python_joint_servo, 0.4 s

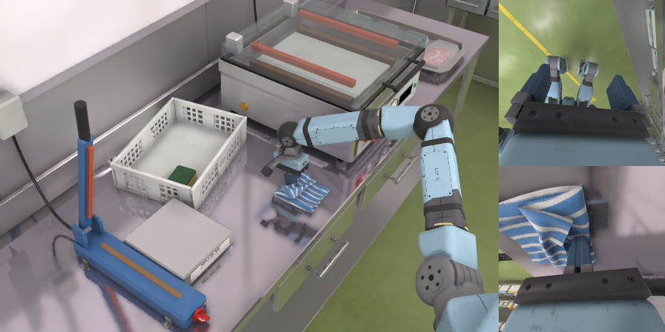R joints 33 116 -60 89 115 -72 -72, 283 -840 870, -6 5 -100, 71 -70 -8, 0. L joints 89 9 -64 86 87 -115 76, 575 -14 1031, 0 0 -100, 0 -100 0, 94. Torso joints 120. Camera 609 420 2071, -11 -74 -66, -99 15 1
right.servo_j([0.580, 2.030, -1.056, 1.548, 2.015, -1.265, -1.248])
right.gripper.move(0.000)
left.servo_j([1.547, 0.156, -1.124, 1.500, 1.511, -2.011, 1.325])
left.gripper.move(0.094)
torso.move(0.120)

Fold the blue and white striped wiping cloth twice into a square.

right.servo_j([0.580, 2.029, -1.057, 1.547, 2.014, -1.263, -1.248])
right.gripper.move(0.007)
